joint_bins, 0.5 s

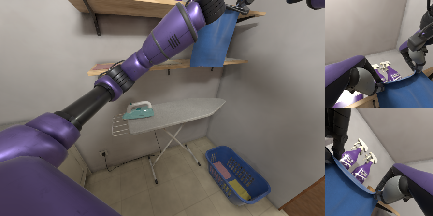R joints 135 9 -122 49 8 -8 125, 1139 -26 1665, 84 39 -38, 34 16 93, 0, tips 26 70 219, 29 92 220, 11 79 110, -18 75 98, -39 73 89. L joints 101 15 -56 89 -17 -75 58, 976 138 1665, 96 21 -17, -17 -4 -99, 0, tips 26 -69 219, 29 -92 220, 11 -79 110, -18 -75 98, -39 -73 89. Torso joints 394. Camera 144 37 1454, 78 36 -51, 41 -91 -1

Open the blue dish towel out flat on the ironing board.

128 128 128 128 128 128 128 0 128 128 128 128 128 128 128 128 128 128 128 128 128 128 128 128 128 128 128 128 128 128 0 128 128 128 128 128 128 128 128 128 128 128 128 128 128 128 128
